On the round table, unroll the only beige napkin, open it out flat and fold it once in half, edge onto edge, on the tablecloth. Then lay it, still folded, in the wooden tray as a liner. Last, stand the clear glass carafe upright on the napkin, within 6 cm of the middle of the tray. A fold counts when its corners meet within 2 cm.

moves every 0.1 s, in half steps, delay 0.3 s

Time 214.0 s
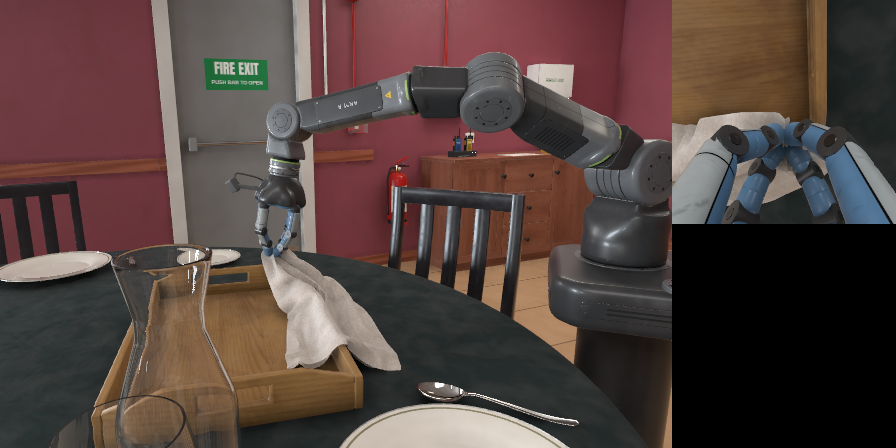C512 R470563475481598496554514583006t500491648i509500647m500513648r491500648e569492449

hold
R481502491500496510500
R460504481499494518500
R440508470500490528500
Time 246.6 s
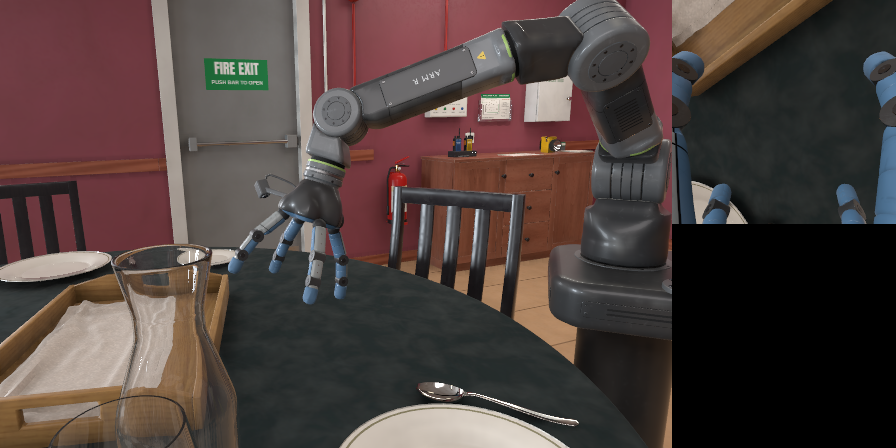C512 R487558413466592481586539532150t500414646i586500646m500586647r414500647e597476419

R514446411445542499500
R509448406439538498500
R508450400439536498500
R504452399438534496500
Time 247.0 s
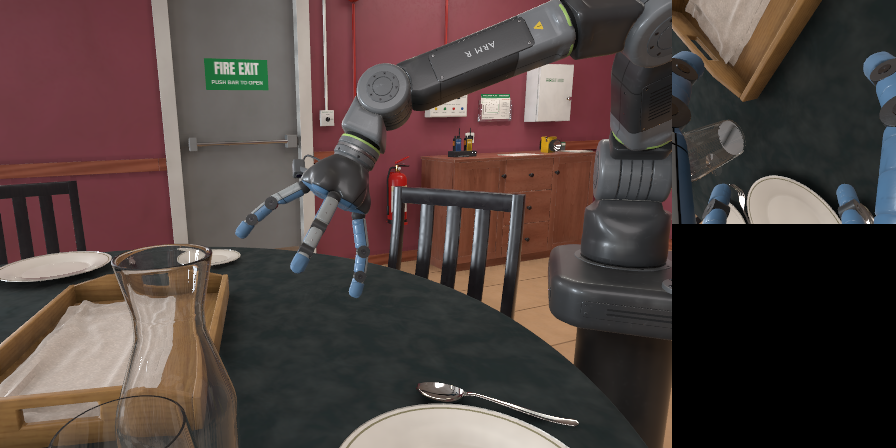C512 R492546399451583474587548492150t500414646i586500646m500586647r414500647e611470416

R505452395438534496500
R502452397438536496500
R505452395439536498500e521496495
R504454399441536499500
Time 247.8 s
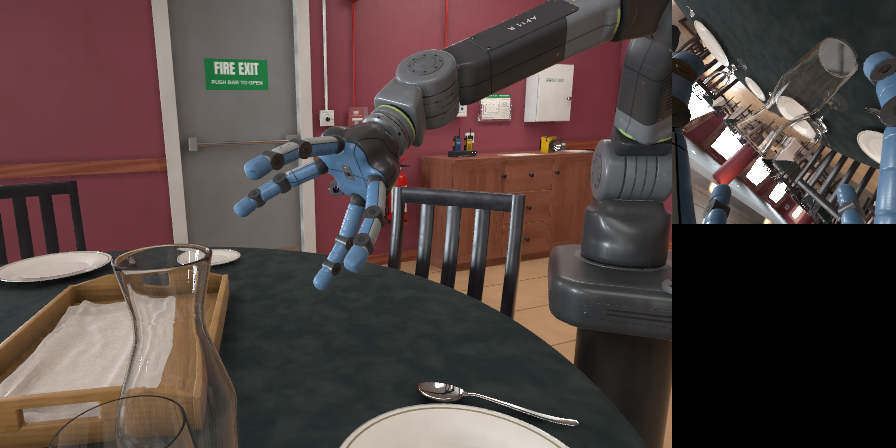C512 R494529363436555447570515430150t500414646i586500646m500586647r414500647e618465417

hold
hold
R500500500500500500500
hold
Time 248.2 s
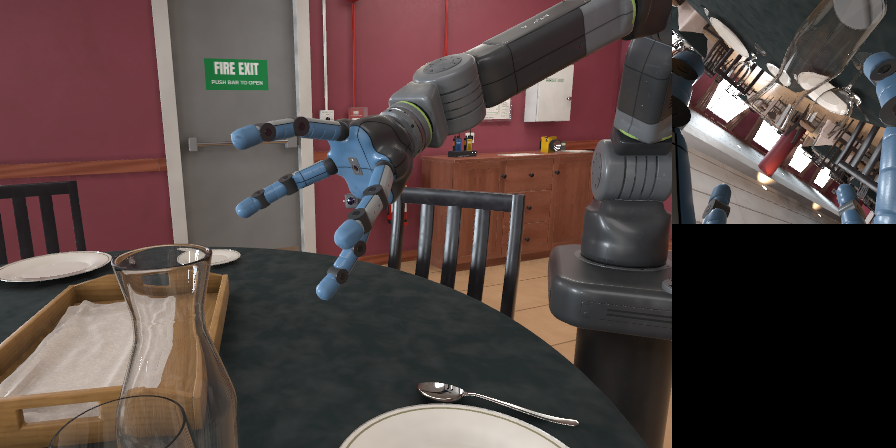C512 R494524353430546445562500421150t500414646i586500646m500586647r414500647e619464418

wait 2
Ri505500498r495500498
Ri514500493r486500493
Ri520500489r477500486
Ri518500489r482500489
Ri514500491r487500491
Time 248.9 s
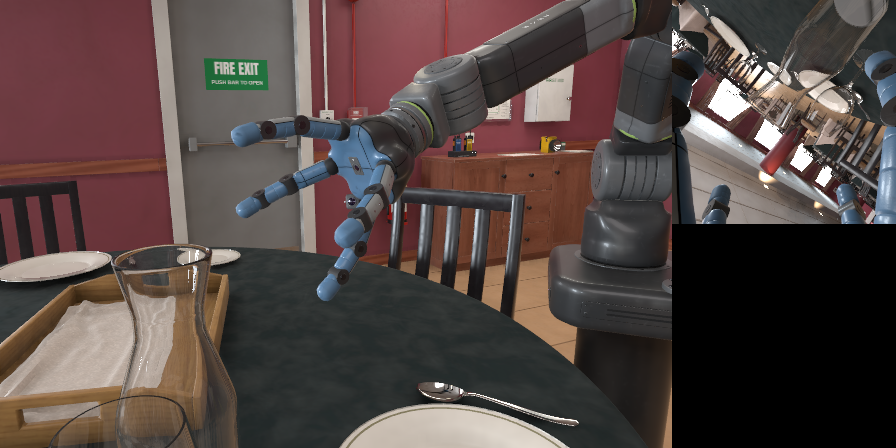C512 R494524353430546445562500421150t500414646i588500645m500586647r412500646e619464418

Ri508500494r491500493
Ri507500495
hold
R496502497t500503500m500498500r498500498
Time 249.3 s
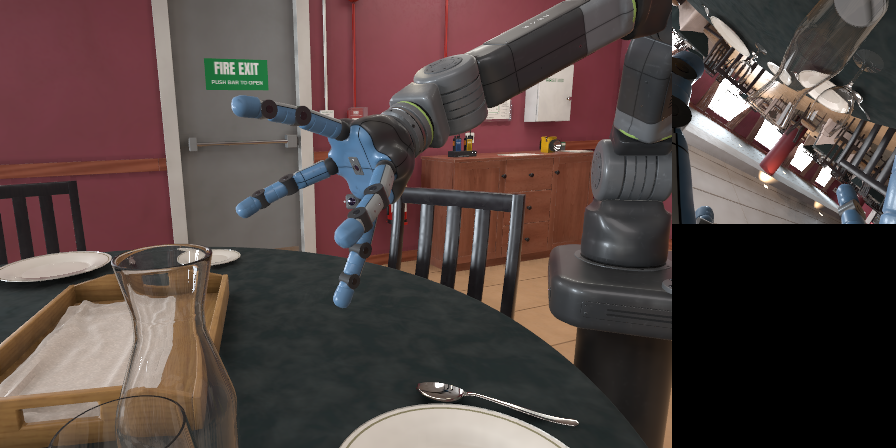C512 R494524353430546445562500421150t500414646i610500633m500586647r391500634e619464418

R486510488t500508500m500492500
R471520477t500512500m500489500
R455530464t500511500m500489500
R446536455t500508500m500490499
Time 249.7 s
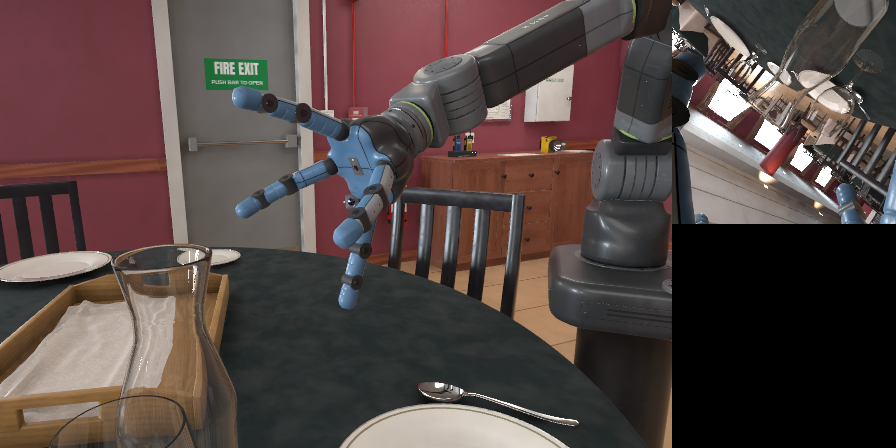C512 R494524353430546445562500421150t500416647i615500629m500584647r386500629e618464418

R443538452t500506500m500490500
R444538455t500505500m500496500
R450534460t500506500m500495500
R455530464t500501500m500499500
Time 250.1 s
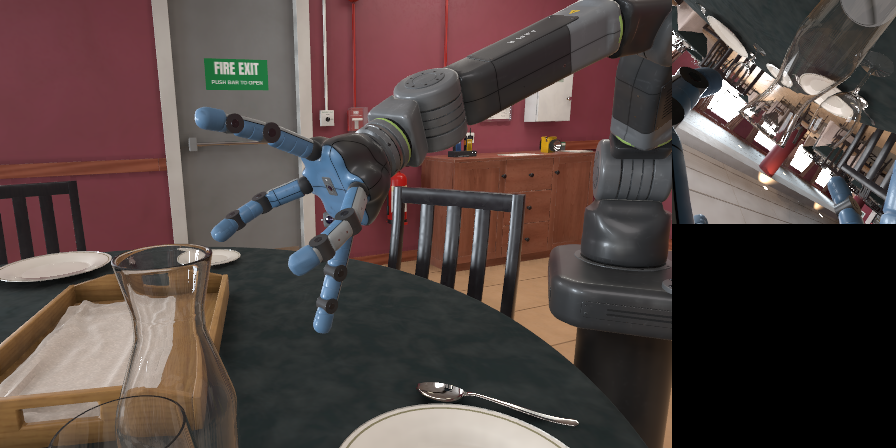C512 R486529347430546445562500421124t500429647i615500629m500570647r386500629e612471414

R461524467t500503501i498500502m500487500r502500502
R462522470t500498500i499500500m500498500r500501500
R466520474t500503500
R471518479i501500499r499500499
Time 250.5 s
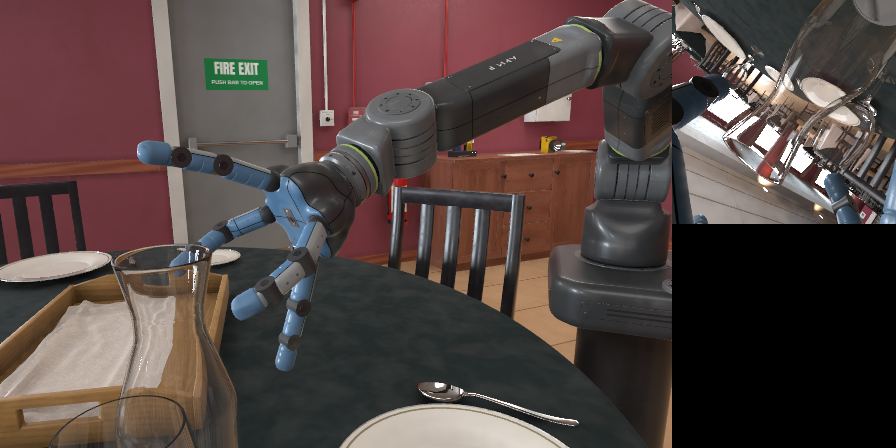C512 R478535340430546445562500421115t500434647i615500629m500565647r386500629e604481410

R482512487i502500498
hold
Ri504500496
Ri504500496
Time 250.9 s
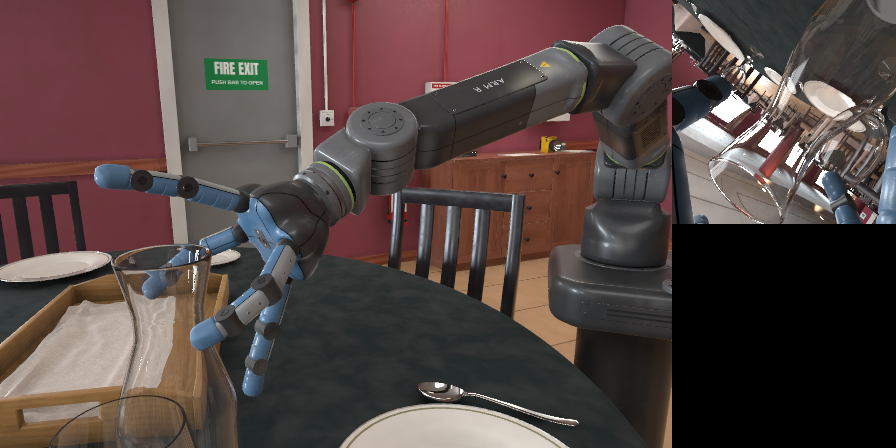C512 R472539336430546445562500421110t500437647i611500632m500562647r386500629e598490407

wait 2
Rt500505500i503500497m500496500
hold
Rm500496500
Rm500495500
Rt500501500m500495500
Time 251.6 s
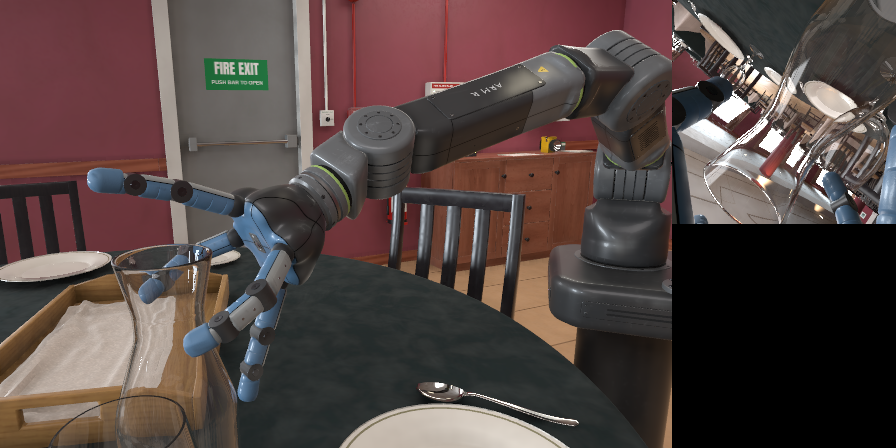C512 R472539335430546445562500421108t500438647i611500632m500562647r385500629e597491407

Rt500502500m500495500
Rm500495500
Rt500503500m500495500
Rt500503500m500495500
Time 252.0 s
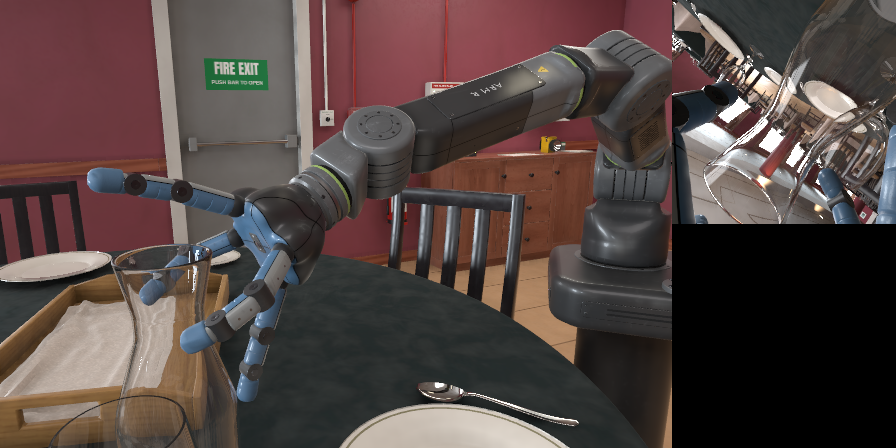C512 R472539335430545445562500421098t500442647i611500633m500556647r385500629e597491407

Rt500504500m500495500
Rt500505500m500495500
Rt500505500m500495500
Rt500505500m500495500
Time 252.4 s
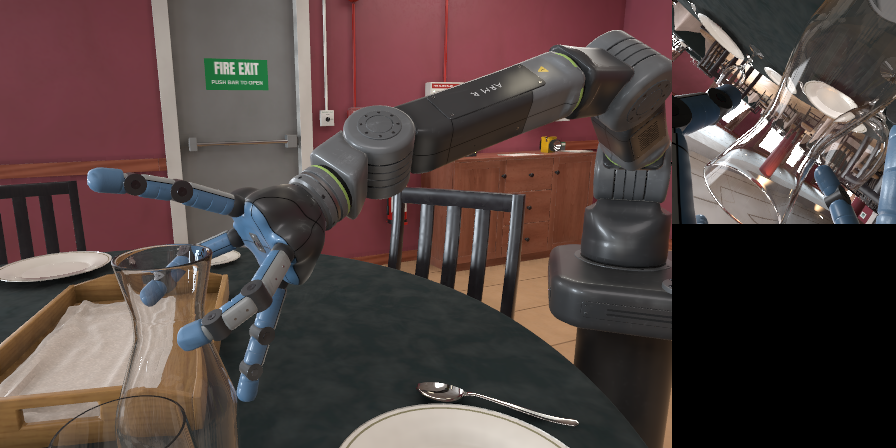C512 R472539335430545445562500421089t500446647i611500633m500550647r385500629e597491407

Rt500505500m500495500
Rt500505500m500495500
Rt500506500m500494500
Rt500506500m500494500
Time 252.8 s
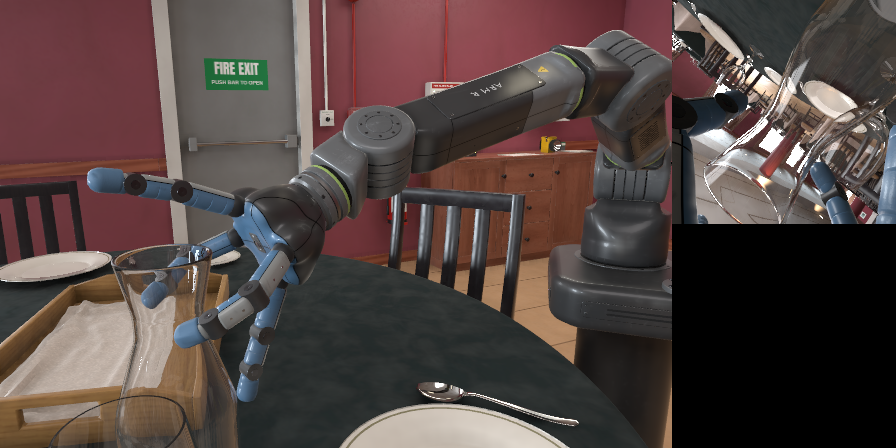C512 R472539335430545445562500421077t500452647i611500633m500545647r385500629e597491407

Rt500506500m500494500
Rt500506500m500494500
Rt500506500m500494500
Rt500506500m500494500
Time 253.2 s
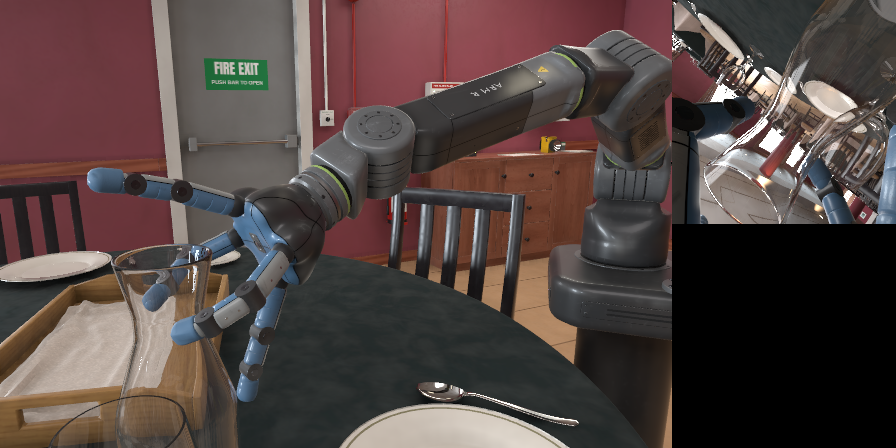C512 R472539335430545445562500421063t500459647i611500633m500538647r385500629e597491407

Rt500506500m500498500
Rt500505498m500492497r500500501
Rt500515494i501500499m500477491r503500503
Rt500524489i498500501m500464482r506500505
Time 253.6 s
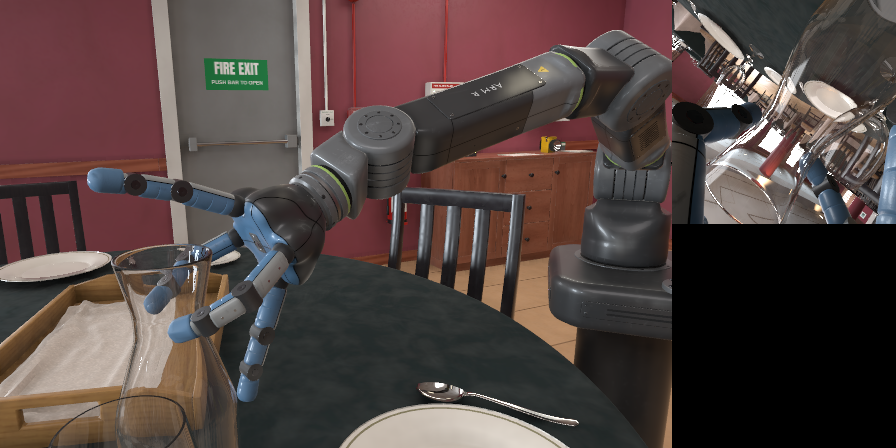C512 R472539335430545445562500421052t500465647i611500633m500533647r385500629e597491407

Rt500527487i495500504m500461479r506500505
Rt500528487i495500504r506500505
Rt500527487i496500503m500462479r506500505
Rr507500505
Ri496500503r507500505
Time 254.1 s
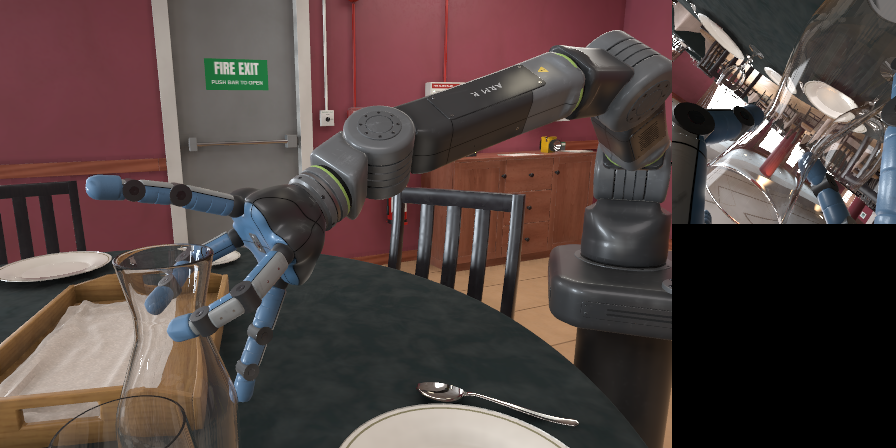C512 R472539335430546445562500421048t500467646i606500636m500531646r390500633e597491407

Rr507500504
Ri495500503r506500504
R500496500
R500486500r505500503
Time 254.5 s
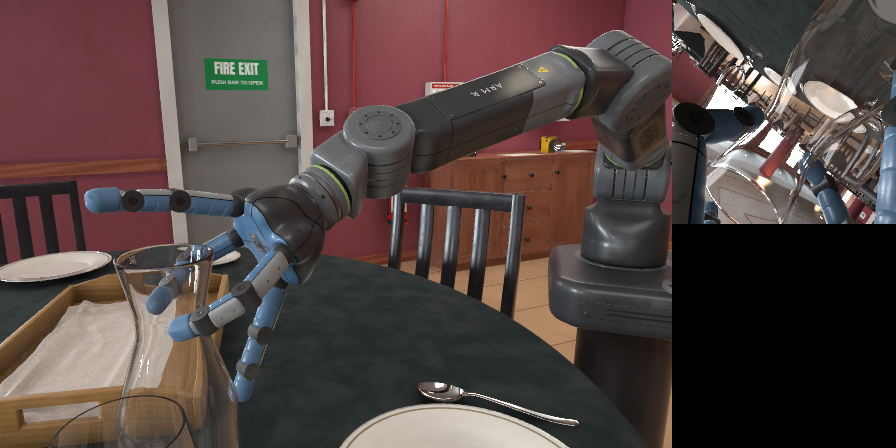C512 R472539335430546445562500421048t500467646i605500637m500531646r397500639e597491407

R502472502i493500504r502500501
R501454504
R498440510498502502500i493500504m498462479r501500500
R497432516i493500504m496462479
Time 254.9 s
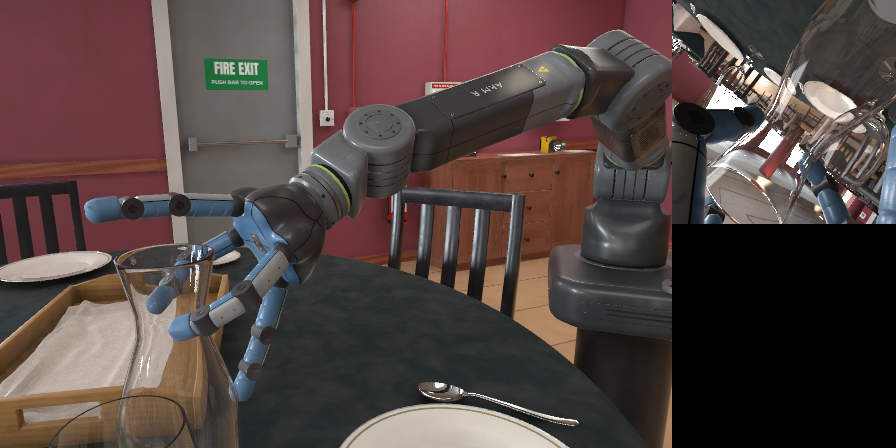C512 R472539335430546445562500421048t500467646i605500637m501531646r403500642e597491407

R497428520500502500500
R497426522500502500500i493500504r503500501
R497432522500504500500
R495444519r503500501
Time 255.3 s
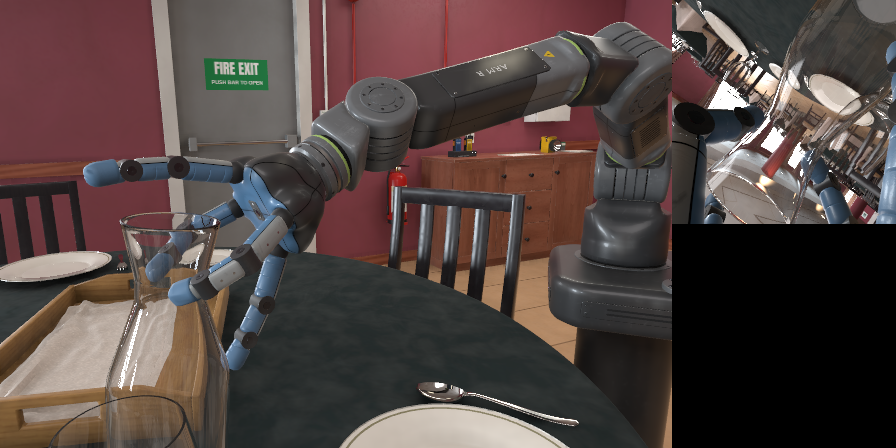C512 R472531337430545445561499421048t500468646i598500641m503531646r406500643e598488408

R495456515500502502500
R498474510
R499486504
hold
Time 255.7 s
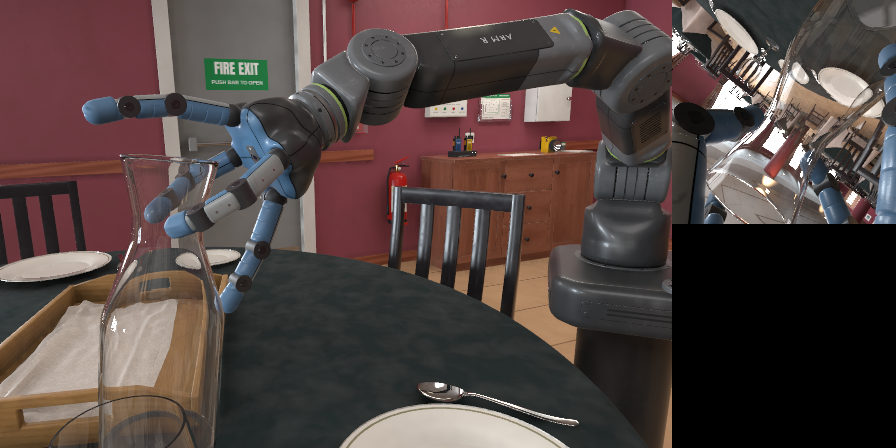C512 R471519340429546446560499420048t500468646i595501643m502531646r409500644e600485409

Ri497499501m496461479r501500500
hold
hold
R492498513500502500500i495499502
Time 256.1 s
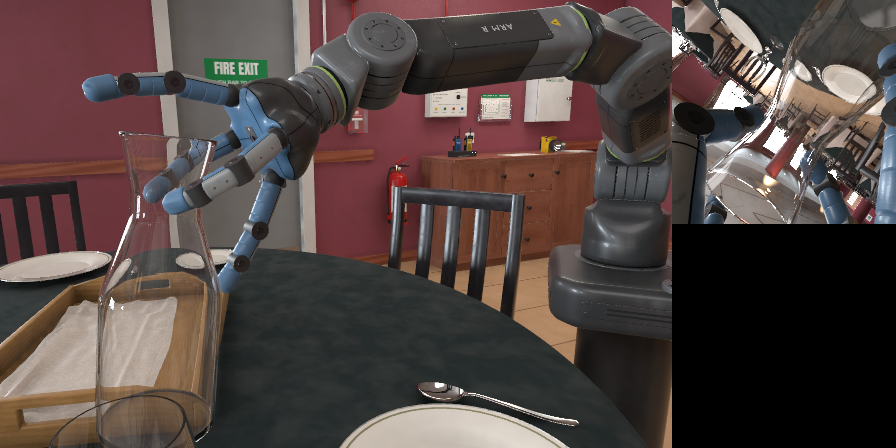C512 R471516341429545447560500420048t500468646i595501643m502531646r410500645e600484410

R483498530500504498500
R467498551500508498500
R459498566502510498500
R451500579503514496500
R446500586503514496500
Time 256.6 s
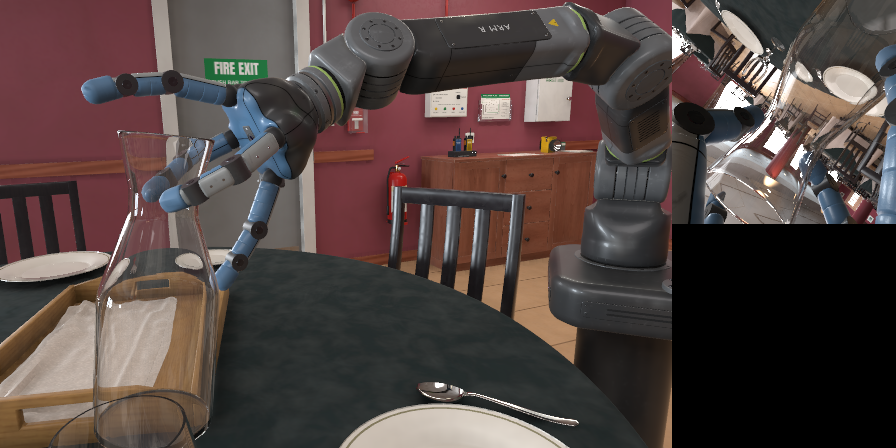C512 R469516343428546447559499419048t500468646i593501644m500531646r411500645e599484410

R443500590503514496500
R441498592503514496500
R443498592503516496500
R443500590503516496500
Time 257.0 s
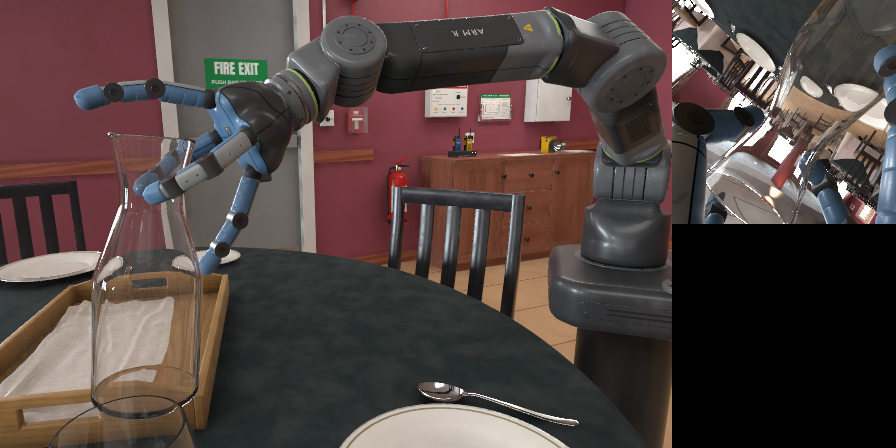C512 R461517356426548453553499415048t500468646i592500644m500531646r411500645e595485413

R443500590503516496500
R445502590503516496500
R447508589501514496500
R449510589500514498500
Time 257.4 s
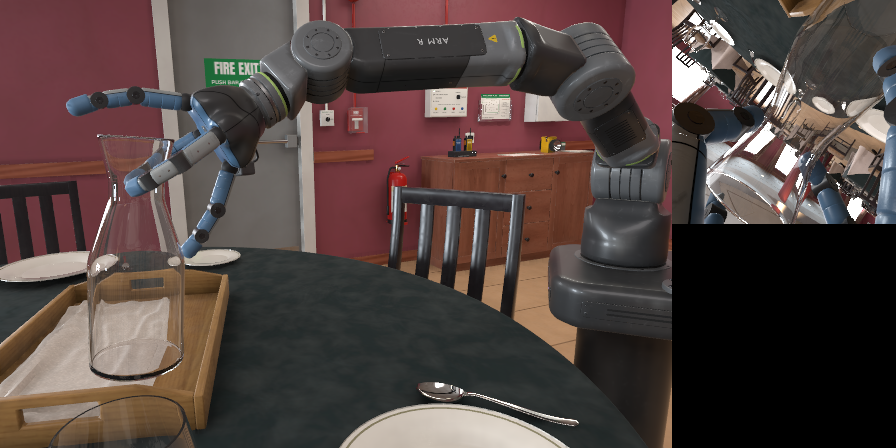C512 R451517372423551461545500411048t500468646i592500644m500531646r411500645e588488417

R452514587500512500500
R454514586500512500500
R456518584500512500500
R456520584500512500500
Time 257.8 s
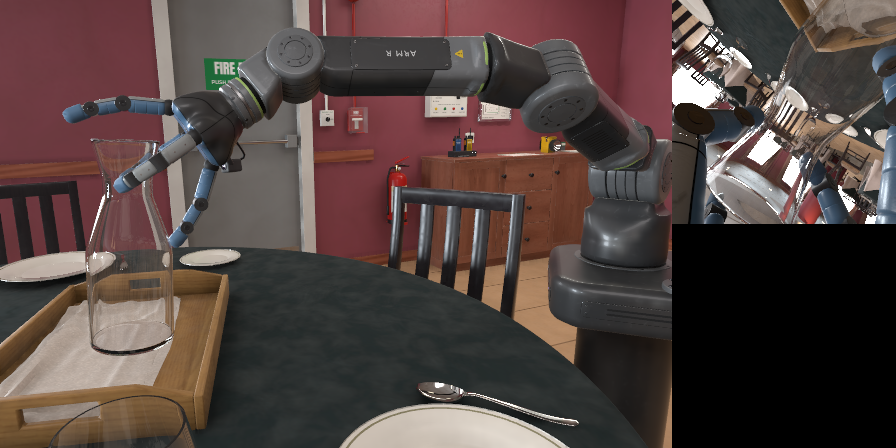C512 R441518387421553468537499407048t500468646i592500644m500531646r411500645e581492423

R458520582500514502500
R459522580500514502500
R463528569500512502500
R466536559500508500500
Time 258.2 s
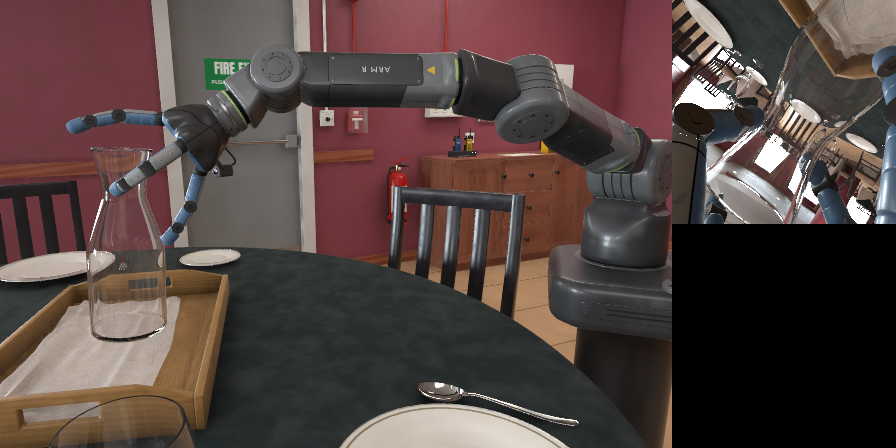C512 R433522402419553474530500405048t500468646i591500644m500531646r411500645e574496429

R473540544500506500500
R478540535
R484536522
R488530512500502500500
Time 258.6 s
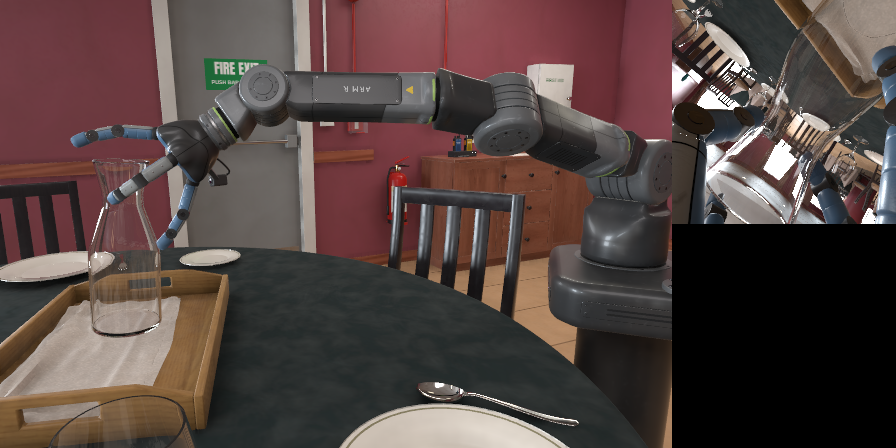C512 R426527415418553480523500403048t500468646i591500644m500531646r411500645e569502436

R491524503
R493518503
R498512502t500526488m498461478
hold
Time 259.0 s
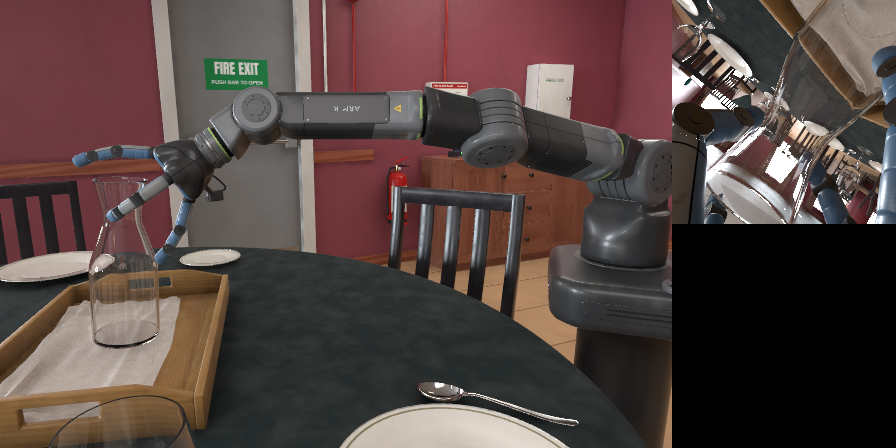C512 R423533420417553481522500402048t500468646i591500644m500531646r411500645e566507439

hold
hold
R500502500
hold
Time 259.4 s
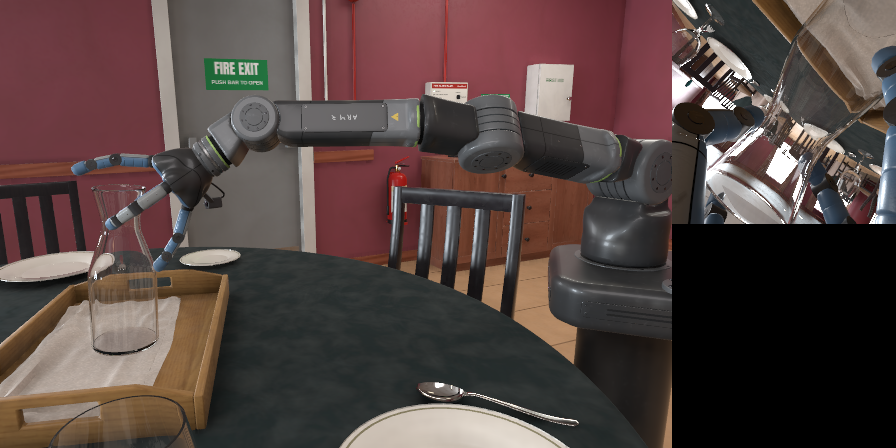C512 R422536420417553482521500402048t500468646i591500644m500531646r411500645e565509440

hold
R498504498t500514495i499500500m499479491
Rt500501500i501500500m500499500
R500504500t500499500i501500500m500501500
Rt500499500i500500501m500501500
Rt500498500i499500500m501501500
Rt500498500i500500499m501502500r498500499
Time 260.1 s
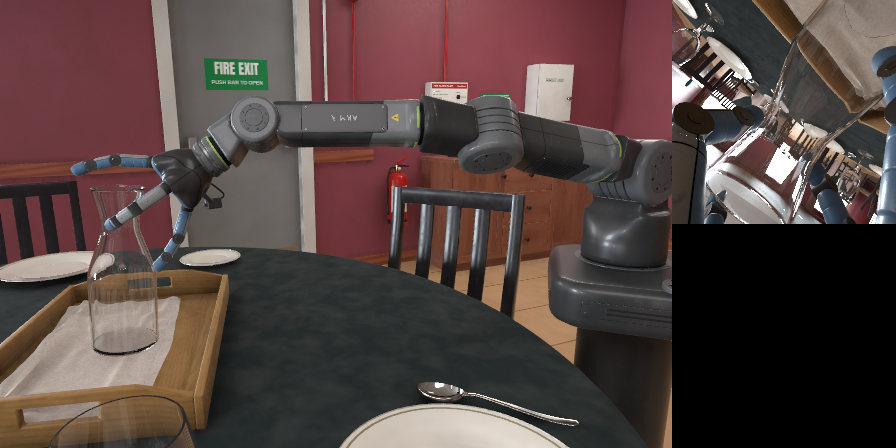C512 R422536420417553482521500402050t500467646i591500644m499532647r411500645e565509440

Rt500492500i511500494m501509500r489500495
Rt500487500i514500492m500514500r482500490
Rt500483500i517500489m500517500
Rt500482500i512500491m500518499r488500492
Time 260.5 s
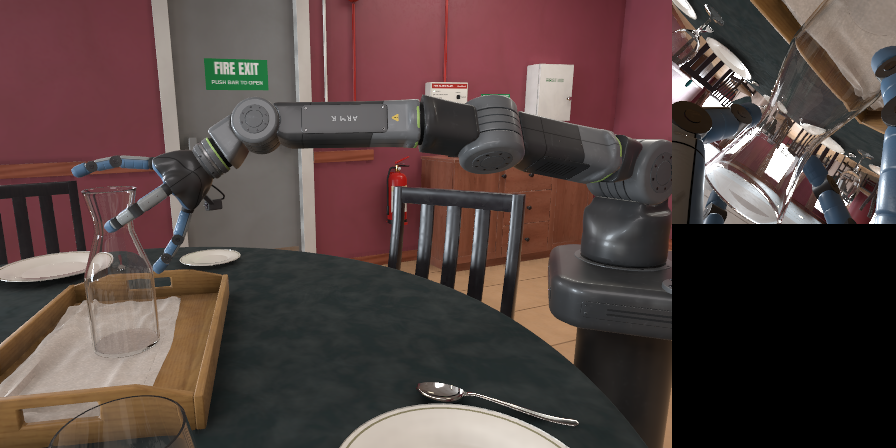C512 R422537420417553482521500402055t500464647i591500644m500534647r410500645e565509440

Rt500482500i509500493m500518499r491500493
Rt500482500i505500496m500519500r493500494
Rt500489500i503500498m500513500
Ri502500498
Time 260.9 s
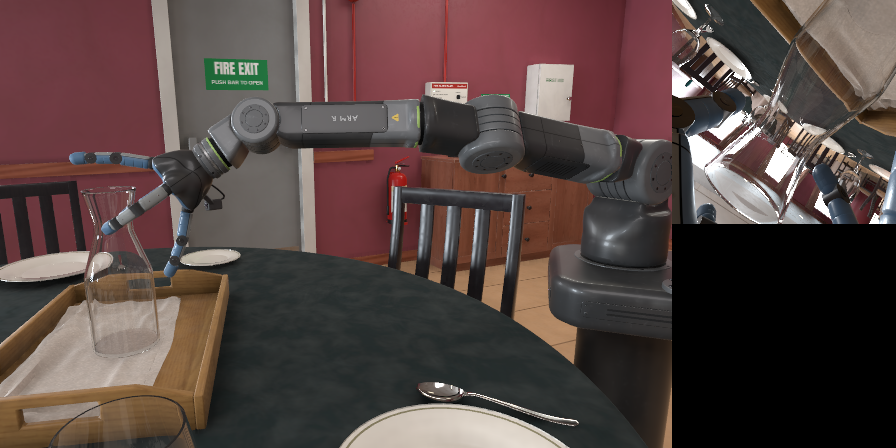C512 R422537420417553482521500402090t500446647i608500634m500552647r393500635e565509440

hold
Ri501500499
Rr499500500
hold
